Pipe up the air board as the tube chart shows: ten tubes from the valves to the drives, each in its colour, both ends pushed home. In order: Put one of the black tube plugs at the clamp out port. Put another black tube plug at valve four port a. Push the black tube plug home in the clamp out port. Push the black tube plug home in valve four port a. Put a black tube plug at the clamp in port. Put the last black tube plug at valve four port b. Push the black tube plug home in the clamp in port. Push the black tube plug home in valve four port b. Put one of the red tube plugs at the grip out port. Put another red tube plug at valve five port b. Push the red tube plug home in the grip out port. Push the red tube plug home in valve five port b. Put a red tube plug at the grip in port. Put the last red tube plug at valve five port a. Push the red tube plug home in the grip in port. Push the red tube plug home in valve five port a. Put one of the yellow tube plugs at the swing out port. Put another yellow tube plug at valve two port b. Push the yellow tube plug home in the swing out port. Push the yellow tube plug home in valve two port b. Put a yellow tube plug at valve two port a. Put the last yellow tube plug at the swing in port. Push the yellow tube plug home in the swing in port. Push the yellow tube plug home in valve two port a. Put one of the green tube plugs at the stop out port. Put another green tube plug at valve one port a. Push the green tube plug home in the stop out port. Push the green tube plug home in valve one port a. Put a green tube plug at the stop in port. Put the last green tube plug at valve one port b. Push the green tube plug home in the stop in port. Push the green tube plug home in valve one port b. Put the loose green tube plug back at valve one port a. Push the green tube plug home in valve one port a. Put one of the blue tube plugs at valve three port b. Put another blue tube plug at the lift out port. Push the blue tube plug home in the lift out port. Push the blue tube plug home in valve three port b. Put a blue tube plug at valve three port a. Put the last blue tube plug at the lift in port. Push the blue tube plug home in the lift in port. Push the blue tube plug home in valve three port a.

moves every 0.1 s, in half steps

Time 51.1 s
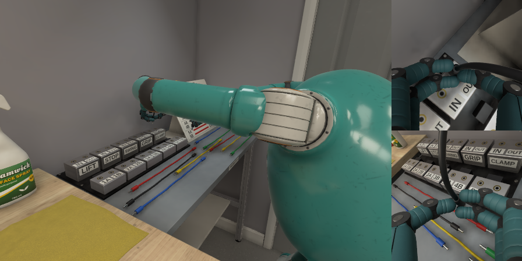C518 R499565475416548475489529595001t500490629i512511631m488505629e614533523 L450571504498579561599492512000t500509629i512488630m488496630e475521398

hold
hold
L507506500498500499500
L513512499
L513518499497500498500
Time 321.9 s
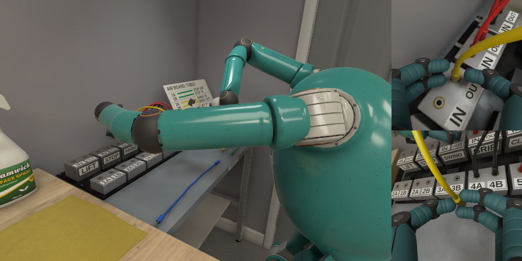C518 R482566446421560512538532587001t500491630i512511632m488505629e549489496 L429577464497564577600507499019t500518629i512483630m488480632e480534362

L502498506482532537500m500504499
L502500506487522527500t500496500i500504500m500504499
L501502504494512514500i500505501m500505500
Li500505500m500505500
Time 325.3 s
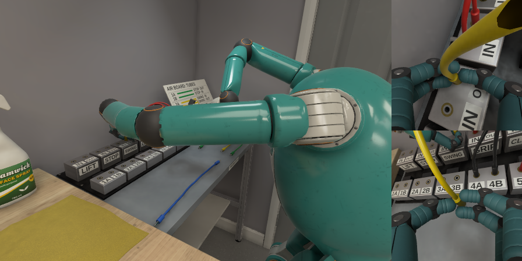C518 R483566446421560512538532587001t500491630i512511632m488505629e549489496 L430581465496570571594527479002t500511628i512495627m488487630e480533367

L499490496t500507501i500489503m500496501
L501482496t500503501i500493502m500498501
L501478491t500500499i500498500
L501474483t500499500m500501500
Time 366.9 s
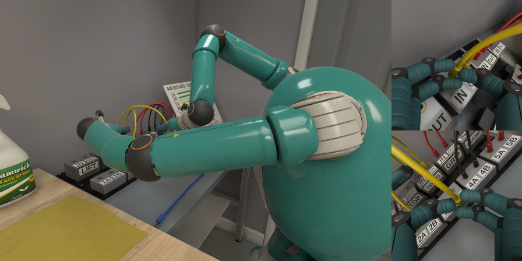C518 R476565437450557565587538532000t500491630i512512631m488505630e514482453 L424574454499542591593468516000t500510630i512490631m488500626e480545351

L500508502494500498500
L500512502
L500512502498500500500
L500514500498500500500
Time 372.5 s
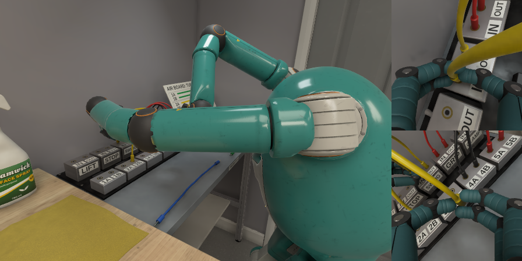C518 R476565437450557565587538532000t500491630i512512631m488505630e514482453 L425577455496570571594526479000t500510629i512502628m488488631e479533360

L498504500t500482487
L498508500m500519489
L498514500i500510493
L498518500
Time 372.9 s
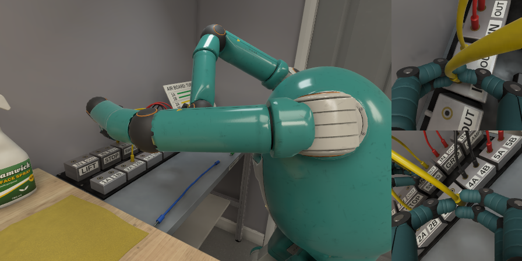C518 R476565437450557565587538532000t500491630i512512631m488505630e514482453 L425578455496570571594527479000t500509629i512503628m488488631e479533360

L498524500
L498526498
L498530496
L498534496
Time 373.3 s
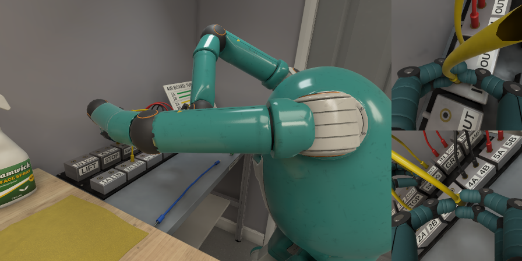C518 R476565437450557565587538532000t500491630i512512631m488505630e514482453 L425579456496570572594527479000t500509629i512504628m488488631e479534361

L498530498
L500532496
hold
hold
L498530494
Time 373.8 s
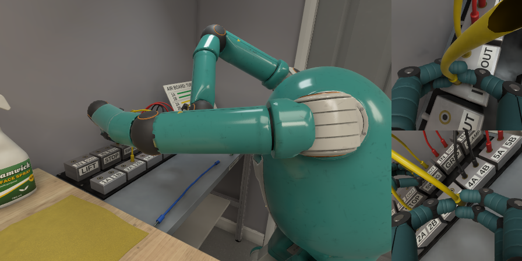C518 R477566437450557565587538532000t500491630i512512631m488505630e514482453 L425580456495569572594528480000t500509628i512504627m488488630e479535361

hold
hold
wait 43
L498528494t500484489i500507494m500518492
Rt500509494m500505504 L498524494t500492494i500498498m500511495
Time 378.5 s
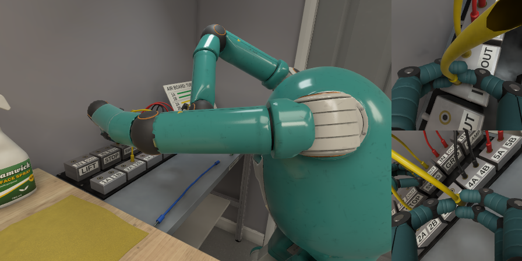C518 R477565437450557565587538532000t500491630i512512631m488505630e514482453 L425580456495570572594528480000t500509628i512504627m488488630e479535361

L498520494t500503500i500486502m500501500
L498516494t500508502i500481503m500496501
L498508494t500509502i500481503
L498496494t500508502i500483504m500496501
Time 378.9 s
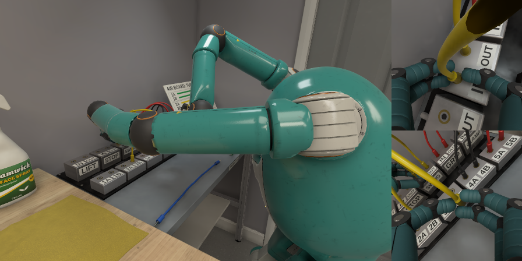C518 R476565437450557565587538532000t500491630i512512631m488505630e514482453 L425581455496571571594527479013t500516630i512487630m488485630e479535361

L500488494t500503500i500487502
L502482496i500497501m500499500
L501480490t500499500i500502500m500501500
L503478480t500499500i500505500m500501500
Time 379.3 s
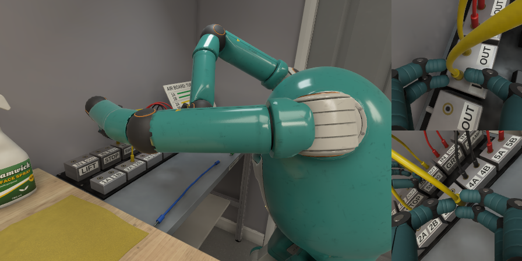C518 R476565437450557565587538532001t500491630i512512631m488505630e514482453 L425576454496570571594527479018t500518630i512481631m488483631e478533358

L502476462
R496502496 L503474448
R485504489500500498500 L504476434
R473506479 L504478424
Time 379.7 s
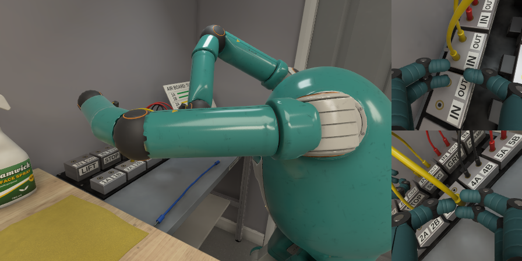C518 R474565436451558565587538532001t500491630i512512631m488505630e514482452 L426570441495570571594527480016t500517629i512484631m488484631e477531346

R458510468498498496500 L504474420e500482420
R444512457496498494500 L504464426
R431512450496498494500 L501444438
R427512446498496494500t500510494i500480484 L499428448
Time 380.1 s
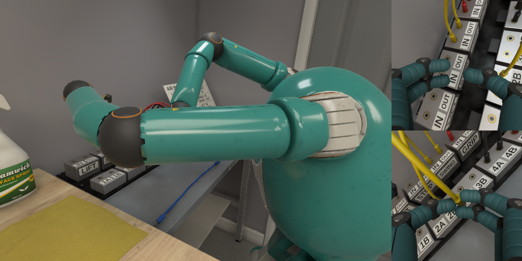C518 R461568426453561563588535532001t500491630i512512631m488505630e512489447 L426560426495570571594527480016t500517629i512484631m488484631e477526330

R427514448498496494500t500512492i500479482m500503503 L495414452
R430516456496496494500t500513490i500478481m500502502 L490408456
R438518469t500514490m500501502 L486414459
R447520485498498498500i500477481 L484430463
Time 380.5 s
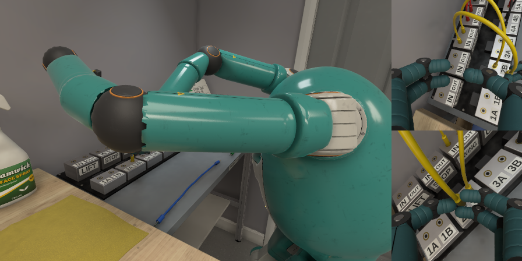C518 R447571418454564561589532533000t500491630i512512631m488505630e510499438 L424541417496570571594527479016t500517629i512484631m488484631e479517325

R458520498 L484454469
R468518506t500511493i500479483m500505504 L489474477
R480514507t500509494i500481485 L493490488
R488508507
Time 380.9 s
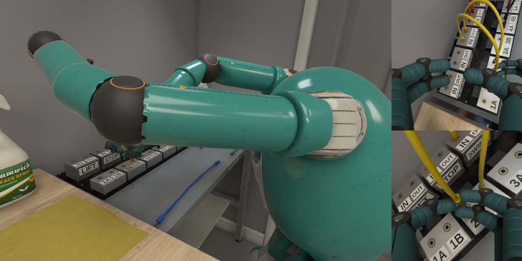C518 R441574419454565561589532533000t500491630i512512631m488505630e509505436 L422536413496570571594526479016t500517629i512484631m488484631e479514324

R494506504
L500502500
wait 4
L500502500
hold
L500502500
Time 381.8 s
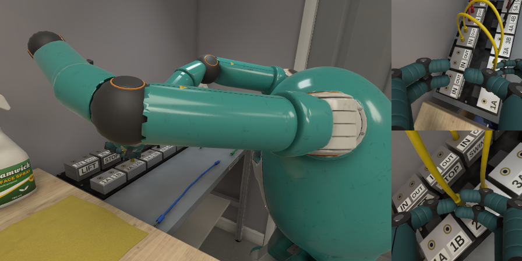C518 R441575419454565561589532533000t500491630i512512631m488505630e509506436 L422536413496570571594526479016t500517629i512484631m488484631e479514324

hold
hold
R500506500
R500514498
R500522498
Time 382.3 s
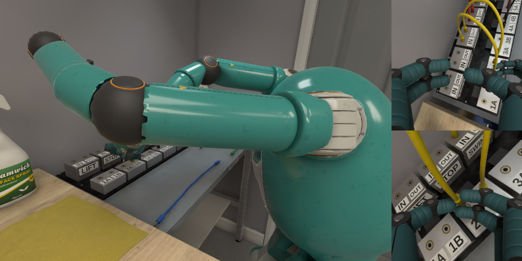C518 R441577419454565561589532533000t500491630i512512631m488505630e509507436 L422536413496570571594526479016t500517629i512484631m488484631e479514324

R498524498
R498522498
R500516500
R500512500
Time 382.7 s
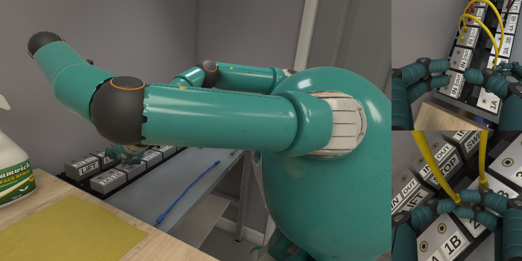C518 R440581419454565561589532533000t500491630i512512631m488505630e509510435 L422536413496570571594526479016t500517629i512484631m488484631e479514324

R500512500
R500516500t500511492i500480483
R500514500t500510493i500480484
R500514500498498498500t500512492i500479483m500504504
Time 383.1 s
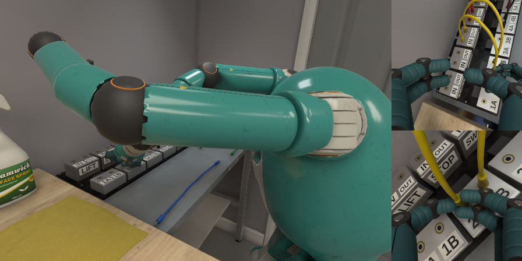C518 R440583419454565561589532533000t500491630i512512631m488504630e509511434 L422536413496570571594526479016t500517629i512484631m488484631e479514324

R500510500t500513491i500478482m500503503
R500510500t500514490i500478481m500502502
hold
Rt500517488i500481491m500491493
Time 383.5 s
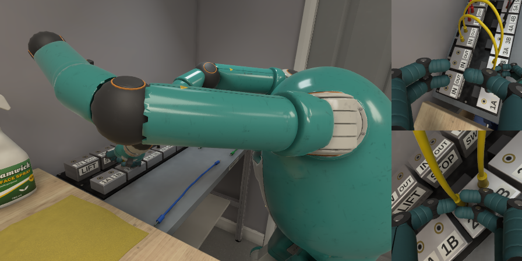C518 R440583419454565560589532533000t500491630i512512631m488504629e509511435 L422536413496570571594526479016t500517629i512484631m488484631e479514324

hold
R500508500t500516488i500482491
Rt500510491i500486492m500500498
R502504500t500500498i500496497m500509502
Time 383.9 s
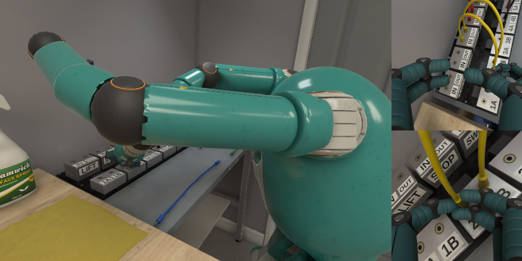C518 R440583419454565560589532533000t500491629i512512632m488501627e509511435 L422536413496570571594526479016t500517629i512484631m488484631e479514324

R502504500500500498500t500492501i500503499m500515504
R502502498502496494500t500491501i500505499m500514504
R502498500507484482500t500492501i500505500
R502496502512472469500t500496500m500508502
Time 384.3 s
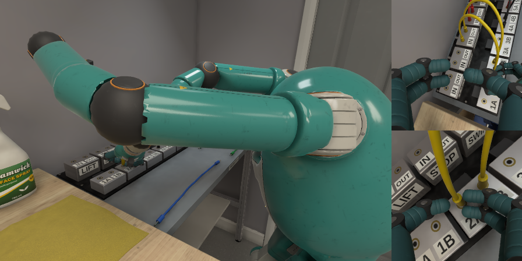C518 R441583419455567559588522541016t500482630i512516631m488515630e509511435 L422536413496570571594526479016t500517629i512484631m488484631e479514324

R502492504518464463500t500500499i500501500m500504501
R500492502522458459500t500501500m500501501
R498494502526456461500t500501500m500499500
R496496502526458463500
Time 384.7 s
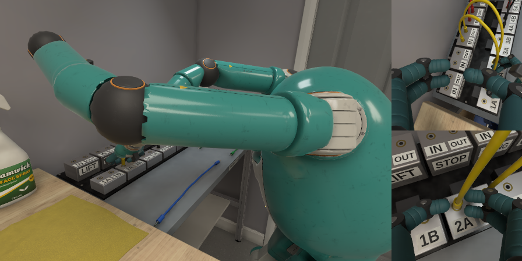C518 R441581419457570557573489568017t500483630i512516631m488517631e508508438 L422536413496570571594526479016t500517629i512484631m488484631e479514324

R496498502522464471500
R498500502517474479500t500504500i500496500m500495500
R498500500509486489500t500505500i500495500m500495500
R498500498i500495500m500495500
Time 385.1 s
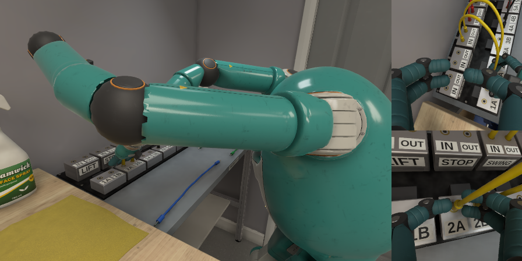C518 R440581419457570557558473577009t500486629i512513631m488513631e508508437 L422536413496570571594526479016t500517629i512484631m488484631e479514324

R498502498t500504500i500495500m500495500
Rt500503500i500495500m500495500
Rt500499500i500495500m500500499
Ri500494500
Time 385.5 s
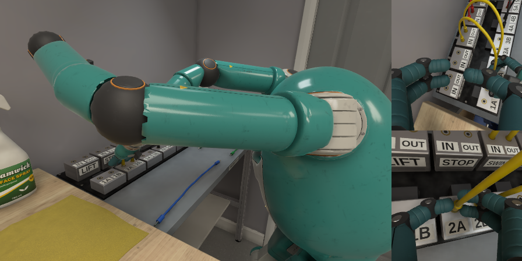C518 R440581419457570557558474577005t500488630i512508631m488511631e508508437 L422536413496570571594526479016t500517629i512484631m488484631e479514324

Ri500494499
Rt500499500i500494500
R500504500i500494499
R500508498t500508496i500494496m500494497
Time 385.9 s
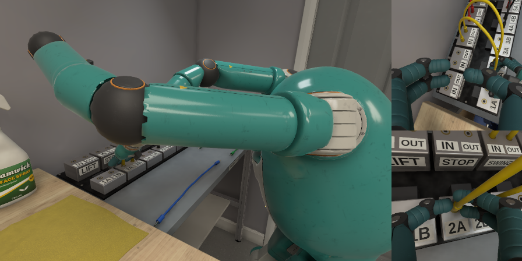C518 R440582419457570557558474577004t500487630i512503631m488511630e508509437 L422536413496570571594526479016t500517629i512484631m488484631e479514324

R500512498t500515491i500490492m500488494
R500514498t500519487i500487489m500484491
R502518500i500488491
R504522500i500490493m500482489
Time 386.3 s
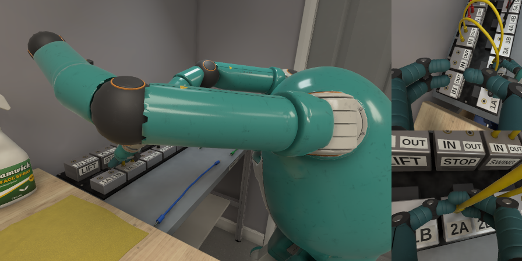C518 R439583419456570557559474577000t500491627i512498627m488514631e508510437 L422536413496570571594526479016t500517629i512484631m488484631e479514324

R504526500i500491494m500481489
R506530500
R506532500
R506532498
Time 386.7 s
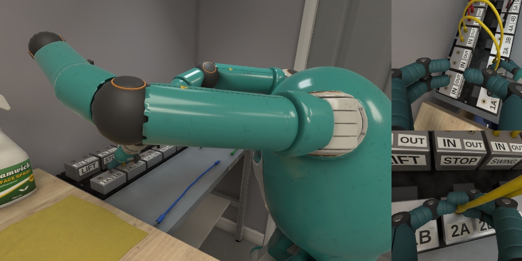C518 R439584419457570557559474577000t500491627i512497626m488514631e508511436 L422536413496570571594526479016t500517629i512484631m488484631e479514324

hold
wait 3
R508520498t500515490m500481490
R508518498t500510493i500498498m500485493
R508514498t500500499i500510502m500495497
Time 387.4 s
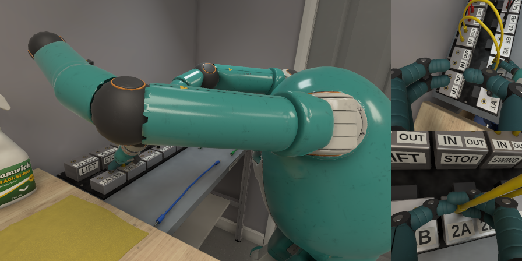C518 R439585419457570557559474577000t500491627i512497627m488514631e508512436 L422536413496570571594526479016t500517629i512484631m488484631e479514324

R508510498t500492503i500517504m500502500
R508506498t500491503i500519504m500503500
R506498498t500492503i500520505
R508492498i500520505
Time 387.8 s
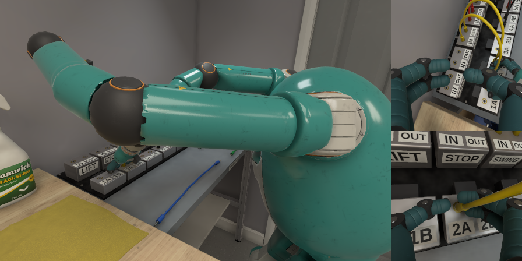C518 R439585419457571557558473577015t500483630i512512629m488518631e508511436 L422536413496570571594526479016t500517629i512484631m488484631e479514324

R512484495t500499500i500516504 L504498500
R515474489 L512500493496498500500
R519468485500498498500i500498500m500499500 L523502487490496501500
R530466490502492492500i500493499 L543502476482490499500
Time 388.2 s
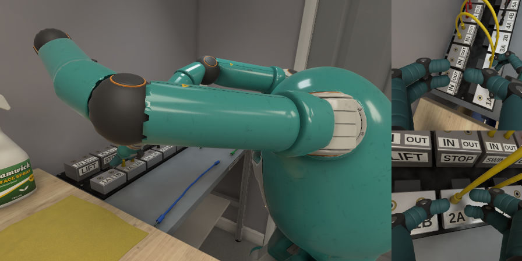C518 R443579416457571556556473578020t500483630i512522632m488517631e509507437 L425536411494574567595526480016t500517629i512484631m488484631e480513322

R542462504503484484500 L562500465474486499500
R555460523503476474500 L580504456466482500500e525448453
R564460541502470466500 L589510451460478498500
R569464554502464460500 L591524451458476498500
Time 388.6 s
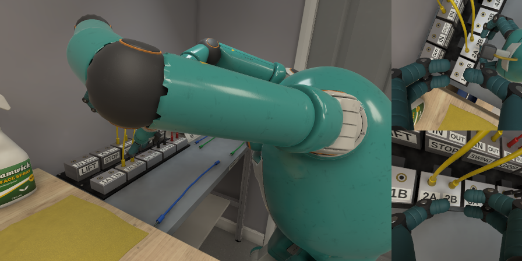C518 R456570422461578549533462586017t500483630i512517631m488516631e510493448 L443538400486588545597521489016t500517629i512484631m488484631e485503311

R569470562504462456500 L588540453456476496500
R570482564506460456500 L580558456456478496500
R572494566504460456500e525468587 L576570460456478496500
R574508566504460456500e525482587 L574578462456476498500
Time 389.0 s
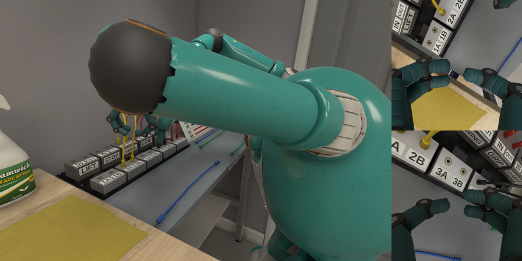C518 R471567435473587541493456590017t500483630i512517631m488516631e515483469 L460551390482598511598518499016t500517629i512484631m488484631e487499310

R574516566504460456500e522496581 L572580462456476498500
R574522566504460456500 L570582464456476498500
R574522566504460456500 L568580464458476498500e477512555
R574524566506460456500 L558572469464480498500e479516553
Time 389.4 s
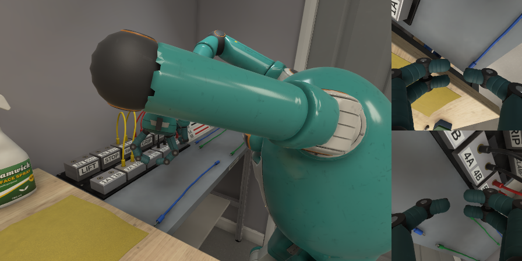C518 R488571449490592537453463580017t500483630i512517631m488516631e520483486 L475568382484596478598519511016t500517629i512484631m488484631e483500320

R572522564506462458500 L549558473470484498500e483518549
R565520557504466462500 L535542480478488497500
R557516547502470468500 L523528487486492499500
R542514534503478476500 L512516493492496498500
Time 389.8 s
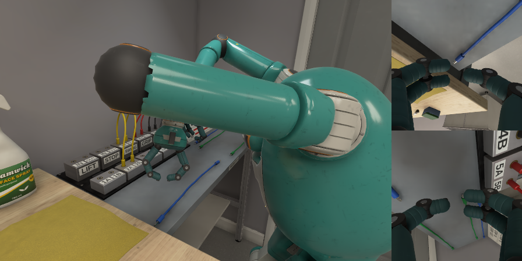C518 R502575461504592538427477564017t500483630i512517631m488516631e525486497 L482576378487592463597520516016t500517629i512484631m488484631e480503327

R525508521501486484500
R511504509502494492500 L500500500500500500500
hold
R500500500
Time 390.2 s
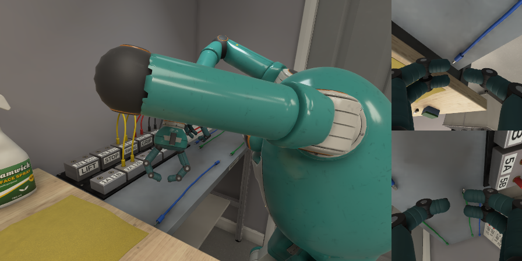C518 R504576463507592539423480560017t500483630i512517631m488516631e525487499 L482576378487592462597520516016t500517629i512484631m488484631e480504328

hold
hold
B499500494
B498500483
B497500470
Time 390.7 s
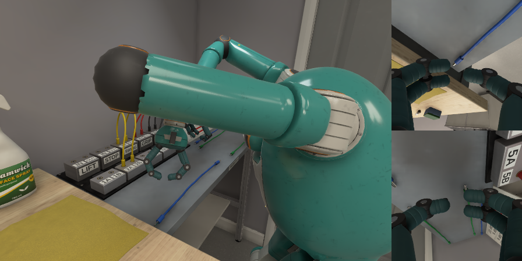C518 R507576465508592539425480563017t500483630i512517631m488516631e528487501 L482576381486592463597520512016t500517629i512484631m488484631e478504330

B496500459
B495500449
B493500441
B492500433
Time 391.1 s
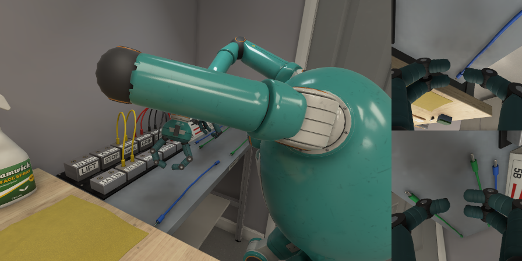C518 R521576477515592537436480574017t500483630i512517631m488516631e546487508 L483576397480592465598520497016t500517629i512484631m488484631e472504346

B492501427
B492501424
B492501423
B492500423
